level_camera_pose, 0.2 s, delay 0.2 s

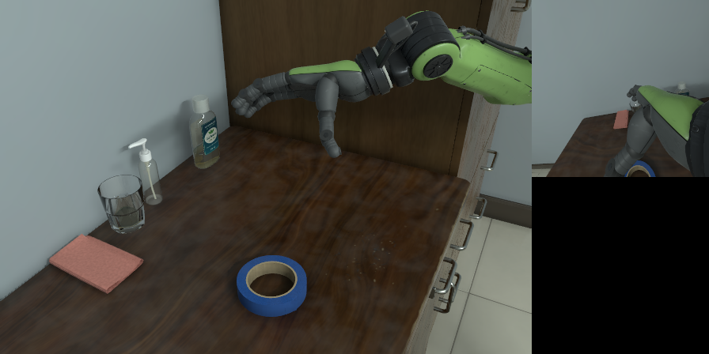R 4 315 587, -57 62 -54, -74 -10 67, 96, tips 15 -36 106, 21 130 107, 4 130 109, -13 131 104. Camera 596, -2 55 84, 100 4 0
R501579397443562446426490567096t500500500i500500500m500500500r500500500

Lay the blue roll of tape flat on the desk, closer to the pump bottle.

R501590397443562446426490567096t500499500
